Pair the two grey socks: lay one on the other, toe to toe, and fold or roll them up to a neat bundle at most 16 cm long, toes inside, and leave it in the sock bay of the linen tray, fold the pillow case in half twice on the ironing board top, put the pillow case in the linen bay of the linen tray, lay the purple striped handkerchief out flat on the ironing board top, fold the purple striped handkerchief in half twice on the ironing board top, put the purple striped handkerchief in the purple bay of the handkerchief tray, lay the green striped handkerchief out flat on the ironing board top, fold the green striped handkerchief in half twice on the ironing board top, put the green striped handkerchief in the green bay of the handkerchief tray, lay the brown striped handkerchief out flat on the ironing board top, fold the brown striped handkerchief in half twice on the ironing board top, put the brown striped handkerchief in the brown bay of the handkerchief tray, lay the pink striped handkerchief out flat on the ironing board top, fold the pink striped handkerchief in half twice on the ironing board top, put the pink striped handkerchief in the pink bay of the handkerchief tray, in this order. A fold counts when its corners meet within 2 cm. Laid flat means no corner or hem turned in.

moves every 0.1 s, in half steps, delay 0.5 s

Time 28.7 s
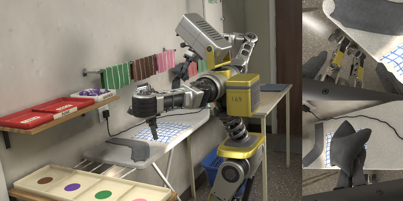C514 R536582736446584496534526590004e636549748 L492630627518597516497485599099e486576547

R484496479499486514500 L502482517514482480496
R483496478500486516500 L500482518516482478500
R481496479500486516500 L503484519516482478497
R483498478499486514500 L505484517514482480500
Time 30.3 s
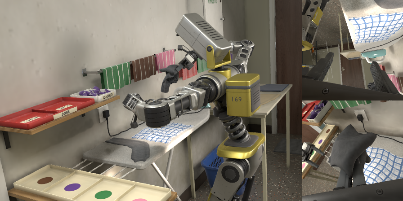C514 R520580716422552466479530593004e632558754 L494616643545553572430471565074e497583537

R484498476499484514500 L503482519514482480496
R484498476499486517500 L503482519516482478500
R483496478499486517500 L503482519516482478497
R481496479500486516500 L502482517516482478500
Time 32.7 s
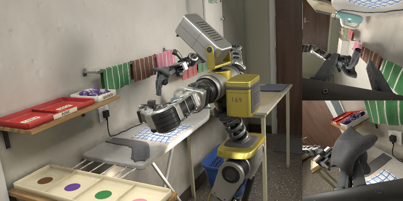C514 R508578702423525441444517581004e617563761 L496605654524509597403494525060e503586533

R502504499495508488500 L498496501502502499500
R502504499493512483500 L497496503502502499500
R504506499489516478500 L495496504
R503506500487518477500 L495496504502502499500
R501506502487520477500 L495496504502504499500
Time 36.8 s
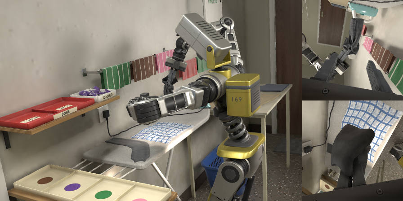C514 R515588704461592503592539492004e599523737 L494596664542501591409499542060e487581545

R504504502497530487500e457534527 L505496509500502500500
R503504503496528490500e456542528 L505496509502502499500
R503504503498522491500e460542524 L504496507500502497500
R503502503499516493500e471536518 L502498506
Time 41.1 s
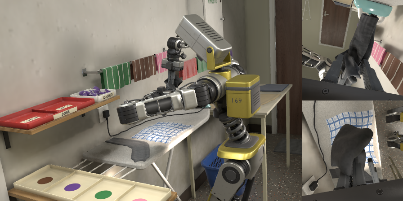C514 R517590706483598511583520448004e579541749 L516598700546500589411500546038e467592584

L500500500501500502490
L500500500500500500497
hold
hold
hold
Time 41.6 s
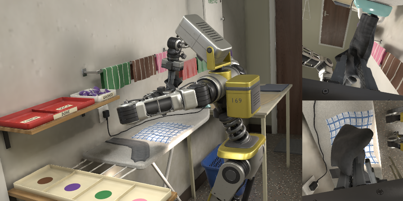C514 R517590706483598511583520448004e579541749 L516598700546500589411500546015e467592584

L500500500500500500494
L500500500500500500494
hold
hold
hold
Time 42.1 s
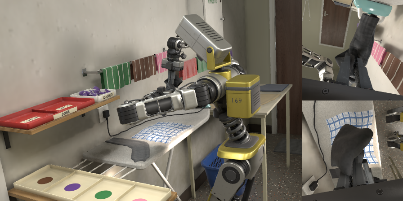C514 R517590706483598511583520448004e579541749 L516598700546500589411500546012e467592584

hold
hold
hold
hold
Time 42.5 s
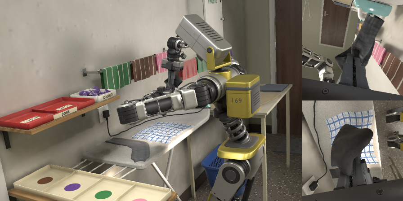C514 R517590706483598511583520448004e579541749 L516598700546500589411500546003e467592584

hold
hold
hold
hold
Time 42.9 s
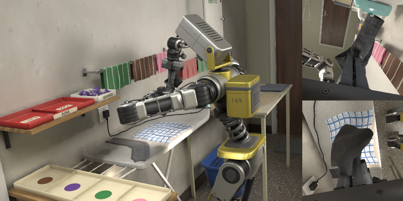C514 R517590706483598511583520448004e579541749 L516598700546500589411500546003e467592584

hold
hold
hold
hold
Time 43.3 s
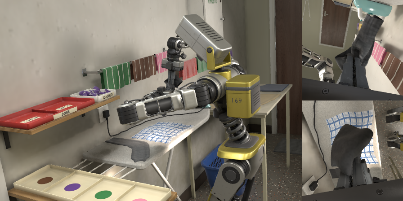C514 R517590706483598511583520448004e579541749 L516598700546500589411500546003e467592584

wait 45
L500500500500500500506
hold
hold
L500500500500500500497
hold
L500500500500500500506
hold
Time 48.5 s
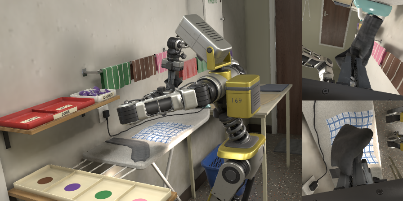C514 R517590706483598511583520448004e579541749 L516598700546500589411500546008e467592584

L500500500500500500497
hold
L500500500500500500506
L500500500500500500495
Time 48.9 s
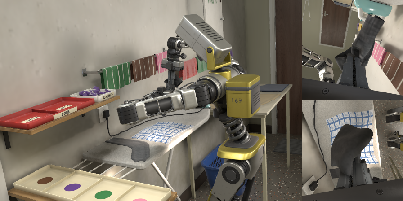C514 R517590706483598511583520448004e579541749 L516598700546500589411500546008e467592584

hold
hold
hold
hold
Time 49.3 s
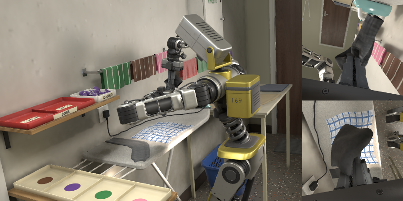C514 R517590706483598511583520448004e579541749 L516598700546500589411500546008e467592584

hold
hold
hold
hold
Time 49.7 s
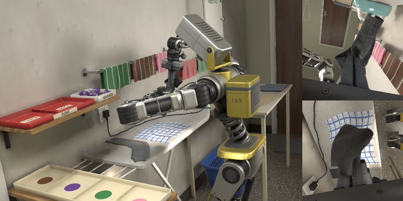C514 R517590706483598511583520448004e579541749 L516598700546500589411500546003e467592584

hold
hold
hold
hold
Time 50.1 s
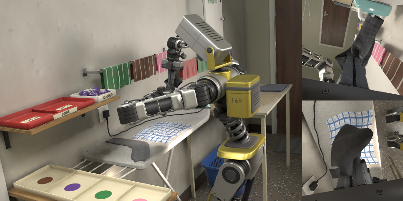C514 R517590706483598511583520448004e579541749 L516598700546500589411500546003e467592584

hold
hold
hold
R500500500500500500516
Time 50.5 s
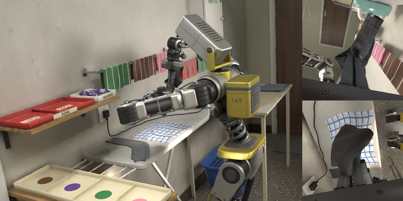C514 R517590706483598511583520448004e579541749 L516598700546500589411500546003e467592584

hold
hold
hold
R503488497500500500512
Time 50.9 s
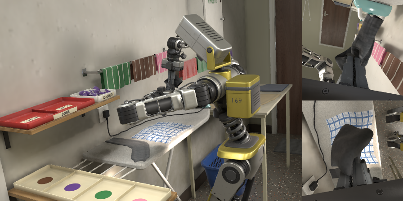C514 R517590706483598511583520448004e579541749 L516598700546500589411500546003e467592584

R507468496e503496500
R512448495501498502500e504496499
R510438496500494503500
R510448499500486506503e526478490
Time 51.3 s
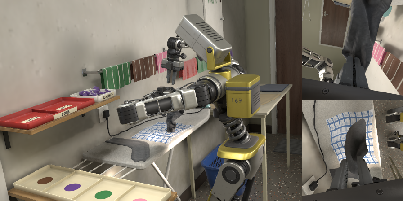C514 R517590706483598511583520448020e579541749 L516598700546500589411500546003e467592584

R508470506502478509500e538482498
R511486512501472510503
R512492519499470511500
R514494525501470513500
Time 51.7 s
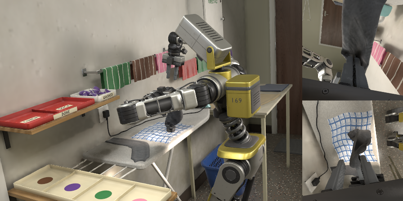C514 R519580705482598511584521450032e580539748 L516598700546500589411500546003e467592584

R517494525502470511500
R518496527502470511505
R517498528502470511500
R515498526501472510500
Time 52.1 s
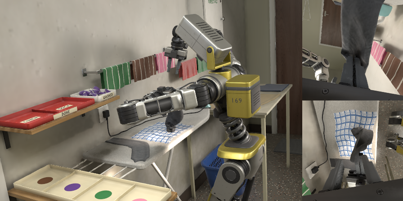C514 R521575707473596507590528467038e589539750 L516598700546500589411500546003e467592584

R515498524501472510500
R513500521502472511504e534540518
R512502519506472513500
R510502518510472515500
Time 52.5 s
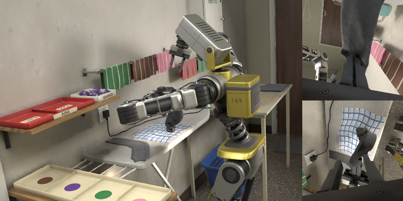C514 R525574713463593501592537489043e599546756 L516598700546500589411500546003e467592584

R512502516510474515500e542524506
R512504516508474515503
R510506515508474515500
R510508515510474515500
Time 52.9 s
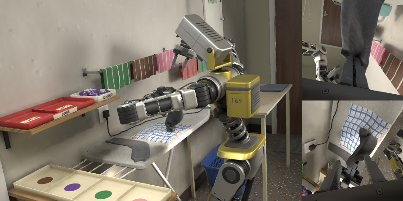C514 R528574718455589494589545510047e607554759 L516598700546500589411500546003e467592584

R512506516510474515500
R512506516509474516503
R510508515509474516500
R508510515509474513500
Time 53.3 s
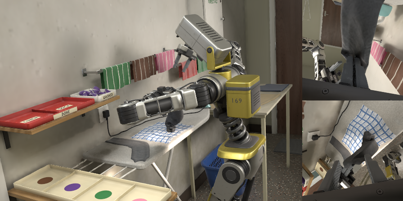C514 R531575722447584490579554531050e615560761 L516598700546500589411500546003e467592584

R508512515509474513500
R508512515509474516503
R509514513509474516500
R508514512510474515500
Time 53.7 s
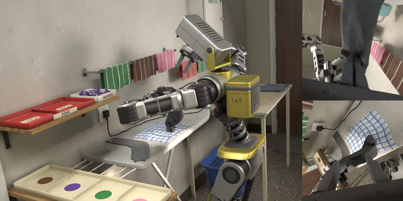C514 R533577725439578484563559550053e624568760 L516598700546500589411500546003e467592584

R508516512510474515500
R508518512510474515504
R508518512510474515500
R505516509508476512500
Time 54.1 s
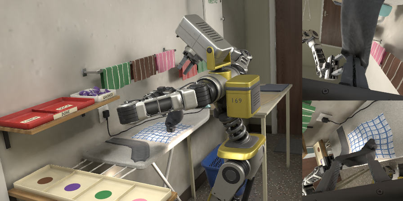C514 R535579728434572477545562565056e631575759 L516598700546500589411500546003e467592584

R504514505505482509500
R503508503504490507500
hold
hold
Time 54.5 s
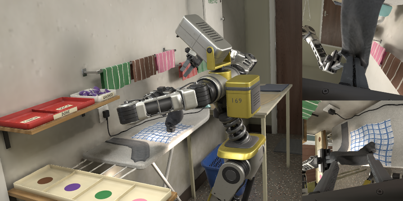C514 R536583731432566469523560577060e637581756 L516598700546500589411500546003e467592584

hold
hold
hold
hold
